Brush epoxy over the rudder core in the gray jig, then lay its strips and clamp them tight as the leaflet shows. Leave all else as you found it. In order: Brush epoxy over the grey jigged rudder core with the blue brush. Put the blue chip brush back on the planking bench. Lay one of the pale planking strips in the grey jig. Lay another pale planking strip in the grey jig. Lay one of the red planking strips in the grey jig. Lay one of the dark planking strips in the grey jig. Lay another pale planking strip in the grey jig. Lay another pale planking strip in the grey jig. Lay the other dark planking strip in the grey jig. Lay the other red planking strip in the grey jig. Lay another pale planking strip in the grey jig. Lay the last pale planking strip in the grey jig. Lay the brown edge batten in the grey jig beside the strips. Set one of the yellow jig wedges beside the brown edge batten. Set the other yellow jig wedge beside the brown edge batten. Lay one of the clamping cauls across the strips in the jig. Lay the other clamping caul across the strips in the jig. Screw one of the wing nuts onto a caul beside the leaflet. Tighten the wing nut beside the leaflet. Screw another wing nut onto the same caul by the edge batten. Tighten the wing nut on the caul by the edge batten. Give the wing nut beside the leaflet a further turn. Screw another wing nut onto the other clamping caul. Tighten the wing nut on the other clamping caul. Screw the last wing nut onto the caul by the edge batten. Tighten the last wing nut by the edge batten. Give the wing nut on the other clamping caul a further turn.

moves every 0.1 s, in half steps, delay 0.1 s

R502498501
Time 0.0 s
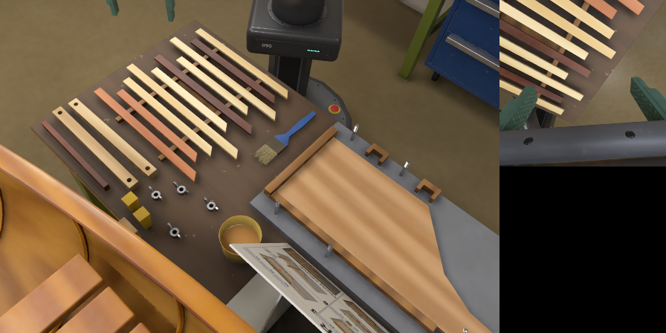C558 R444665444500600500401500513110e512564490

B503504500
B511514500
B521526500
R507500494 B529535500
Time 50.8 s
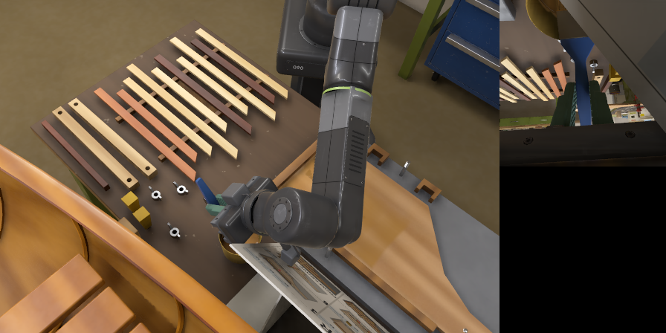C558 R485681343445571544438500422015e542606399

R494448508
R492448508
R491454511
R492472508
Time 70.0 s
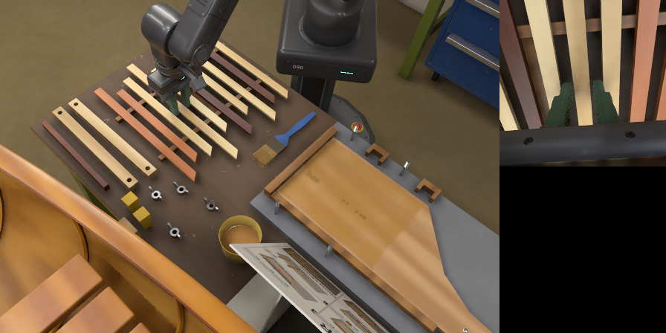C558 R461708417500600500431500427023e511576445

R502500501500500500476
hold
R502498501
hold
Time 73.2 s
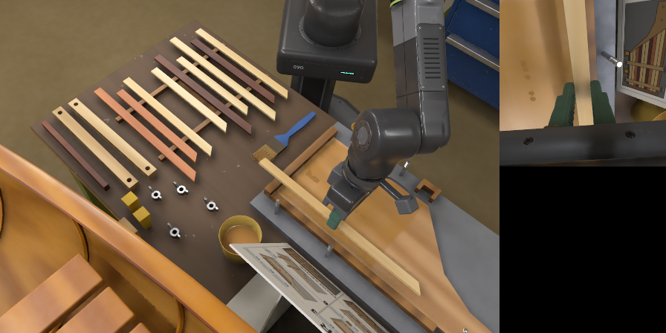C558 R545695336485598485433479429017e563584418

R540520464498500501500
R522518481
R509510493
hold
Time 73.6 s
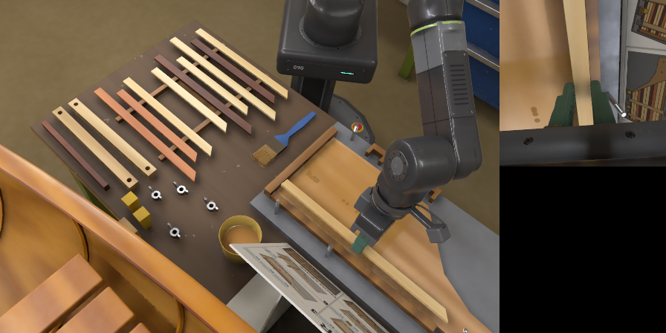C558 R553699329484597484433478429017e566588414

hold
hold
hold
hold
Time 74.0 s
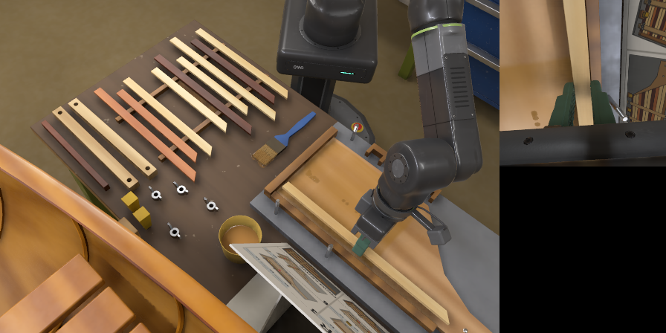C558 R553699329484597484433478429017e566588414

R495498504
hold
hold
hold
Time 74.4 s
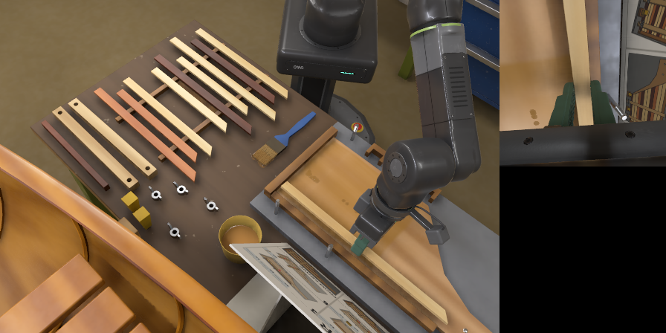C558 R552699329485597484433478429017e566588414

R497512505
R493522506
R491518507
R493508506498500499515
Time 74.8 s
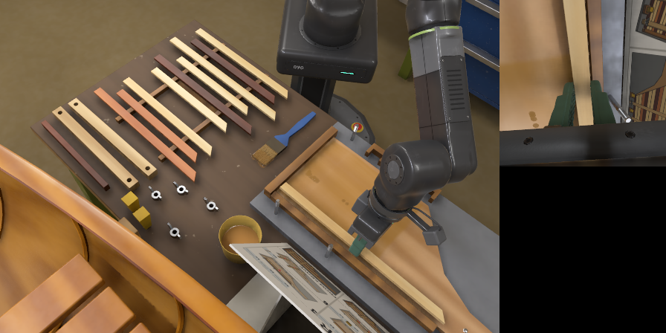C558 R551702330484598484433478429017e566589413

R495502505498500501506
R497498503500500500500
hold
hold
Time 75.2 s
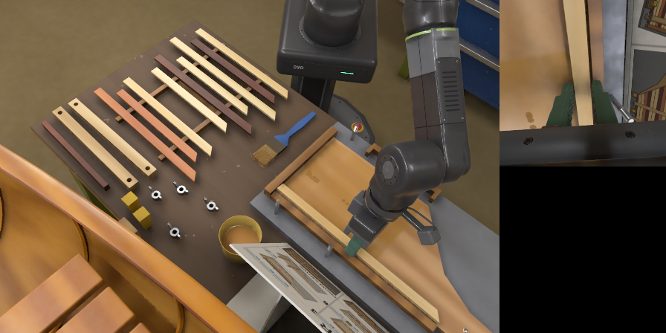C558 R551703330485597484433478430032e565589413

hold
hold
R498498499
R495498497
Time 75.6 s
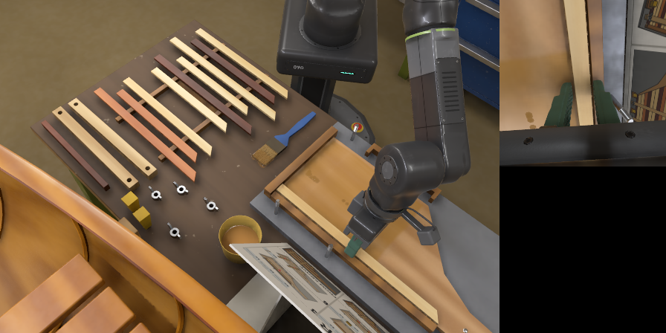C558 R551703330485597484433478430023e565589413

R493498496
R495498497
R501500502
R502496508
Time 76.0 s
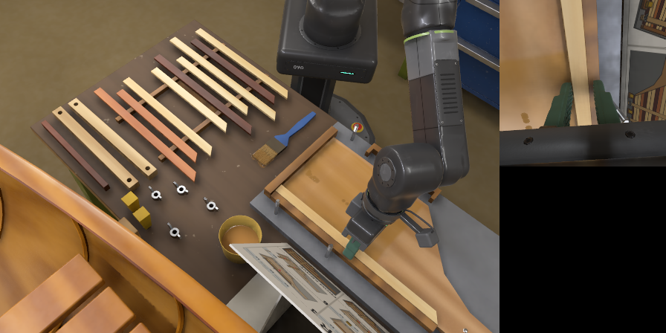C558 R550703329485598484433478429024e565590412

R499482511
R493468512
R491468511
R492478508
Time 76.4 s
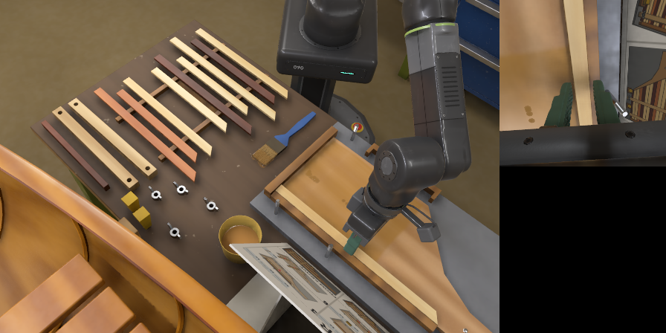C558 R549699331485597484433478429023e564586415

R497488505
R499494502
hold
hold
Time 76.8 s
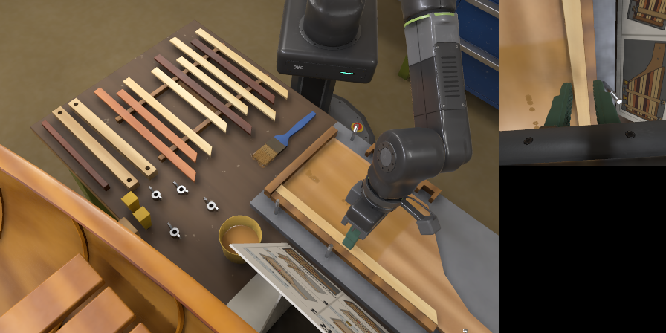C558 R549697332485597484433478430023e564586416

R485500527
R469500552
R455496575501498498500
R448498589503498497500
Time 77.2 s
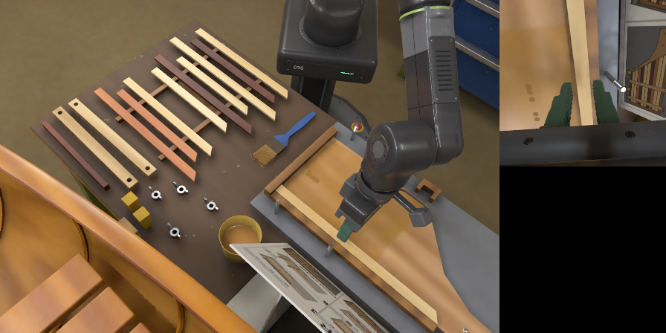C558 R544697339485598484433478429023e561581422

R444498597503500497500
R444498597505500496500
R444498597505500496500
R444500597505500496500
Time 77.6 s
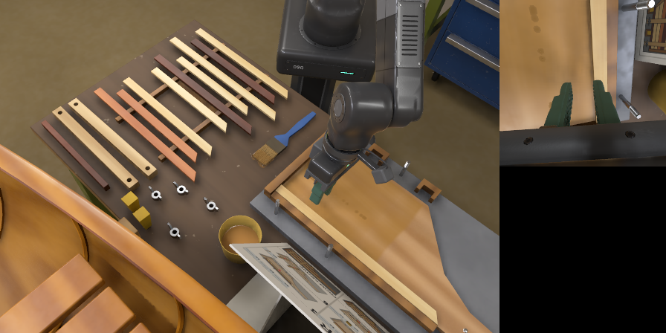C558 R532697360488598486433482428023e554573432

R444500597505500496500
R444500597507502496500
R444498597507500496500
R444498597505500496500
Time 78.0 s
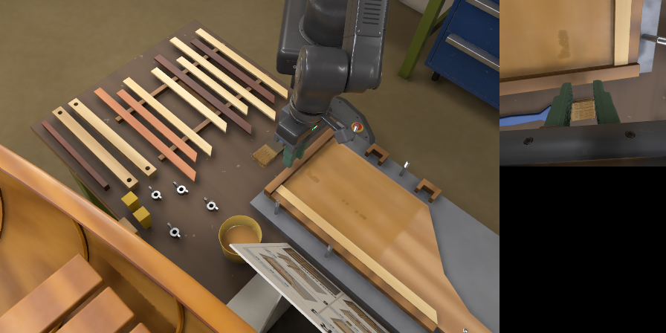C558 R520697380491599490432487428023e547568442

R444498597505500496500
R444500597505500496500
R444500597505500496500
R444500597507500496500
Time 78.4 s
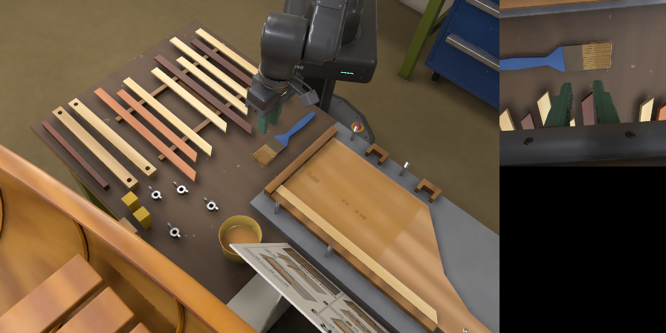C558 R507697401495600494432492427023e541564452

R443498595507500496500
R445500594505500496500
R445506594505500496500
R445514594505500496500
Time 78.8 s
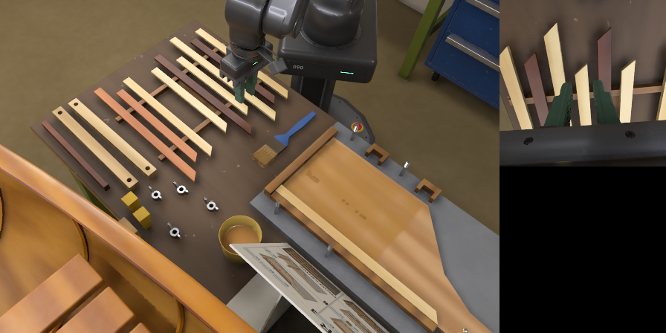C558 R495697422498600497432497427023e535563460

R451524584506500498500
R458530572
R468526550
R481518530
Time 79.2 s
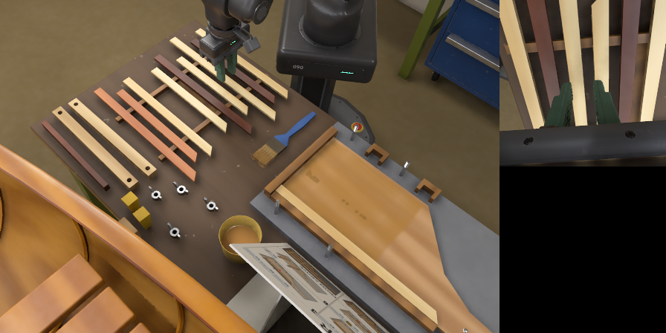C558 R485702439500600500432500427023e527564461

R494510514
hold
R500500500
hold
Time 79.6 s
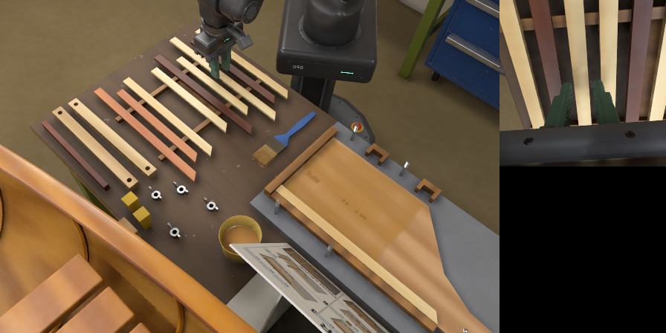C558 R483704442500600500432500427023e525565460

hold
hold
R504498499
R504500499
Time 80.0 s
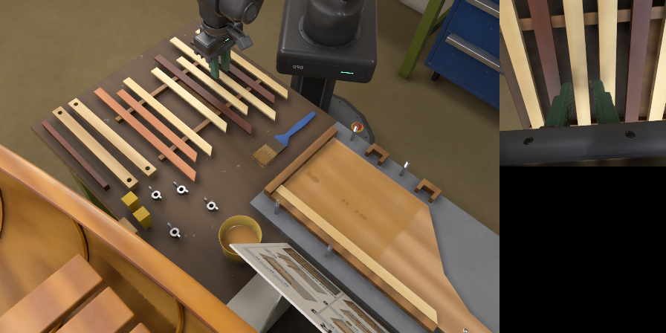C558 R483704442500600500432500427023e525565460

hold
hold
hold
R502506501499502498500
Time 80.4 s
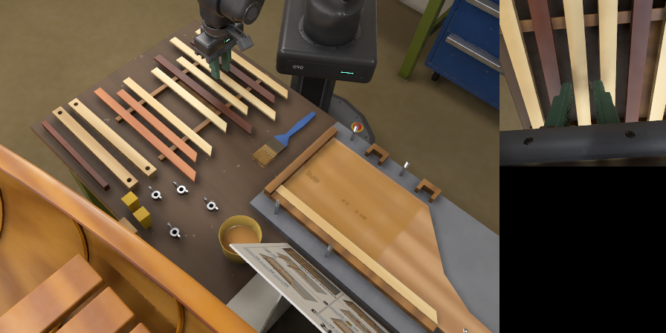C558 R483704442500600500432500427023e525565460

R504516501
R502518501
R502514501
R502508501
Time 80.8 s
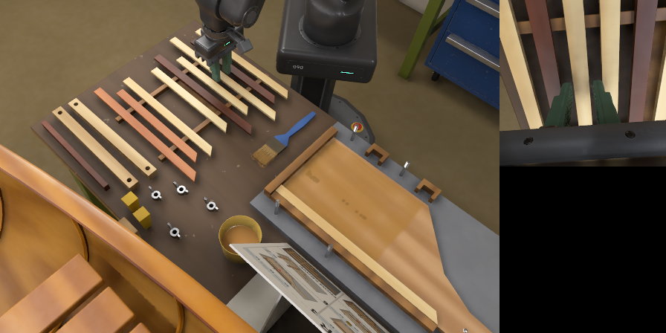C558 R484708442501600500431500428023e522567457

hold
hold
R500498500500500500476
hold
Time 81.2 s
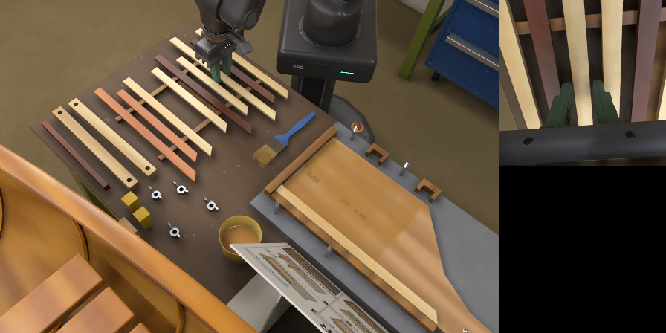C558 R484708442501600500431500428023e522567457

hold
hold
hold
hold
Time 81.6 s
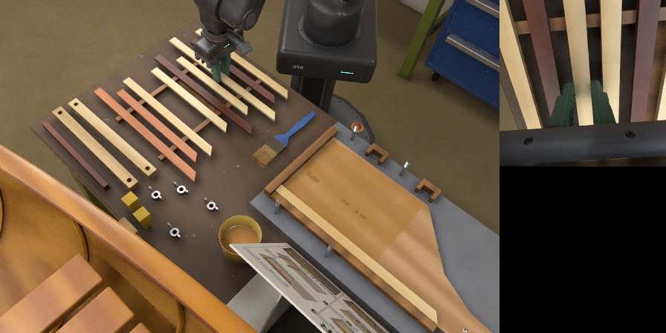C558 R484708442501600500431500428017e522567457

R509476489
R520454474
R533442455499500502500
R545444438497500503500
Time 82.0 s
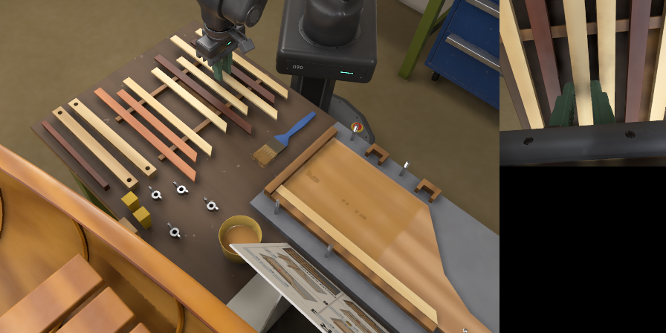C558 R486702438500600500431500428017e530563461

R553458423497500503500
R557478414497500503500
R558492411495500504500
R558498411494500502500
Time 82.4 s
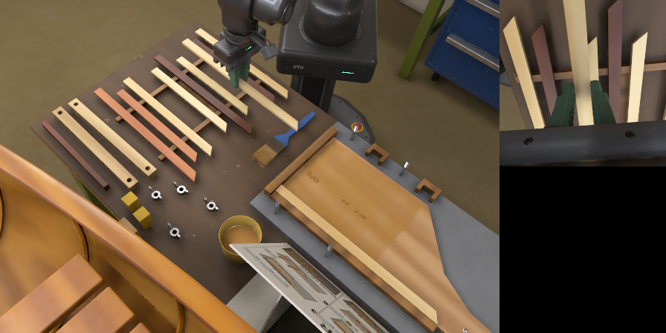C558 R498694421497600498431496428017e540562460

R558500411494500502500
R560500411495500504500
R560500411495500504500
R558500411495500504500
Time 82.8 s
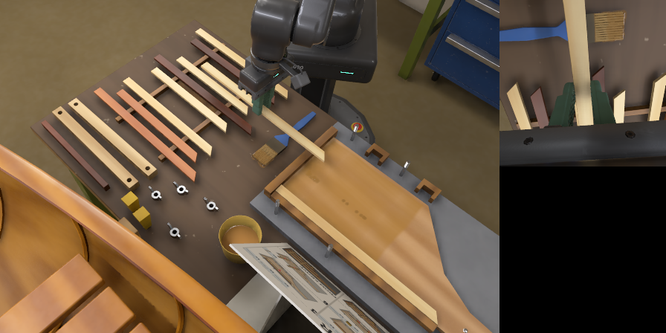C558 R510694401494600495431492428017e545564452

R558500411493498504500
R558500411
R558500411495500504500
R558500411495500504500
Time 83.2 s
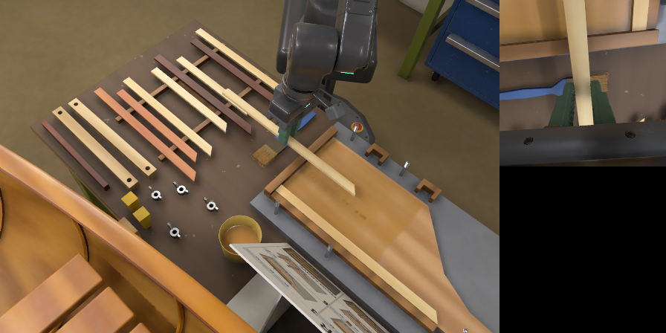C558 R523694382491599491432488428017e551567443

R559500413495500504500
R557500414495500504500
R559500413493500504500
R559498413493500504500
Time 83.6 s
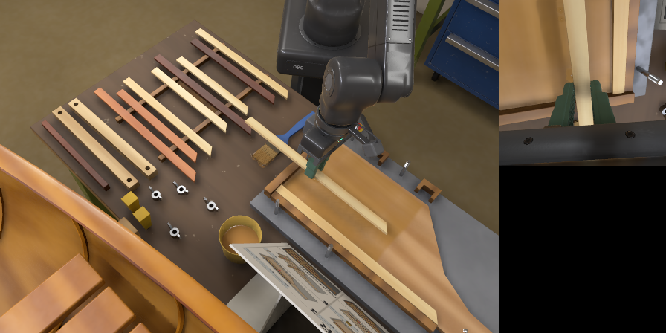C558 R536694362488598488432483429017e557573433

R557498414495500504500
R555502414495500504500
R553510423
R546514433
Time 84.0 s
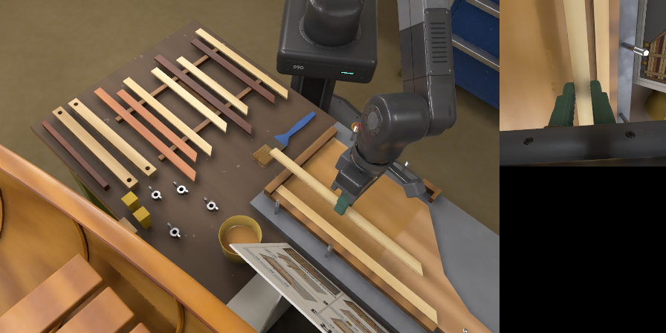C558 R548695343484598485433478429017e564581422

R531518454
R516520477
R504512493
hold
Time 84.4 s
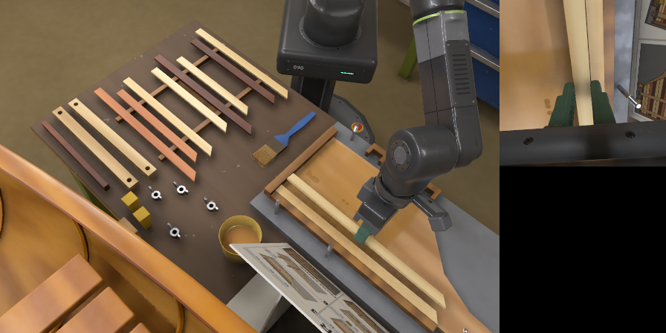C558 R554699334484598484433478429017e567586417

R499498502
hold
hold
hold
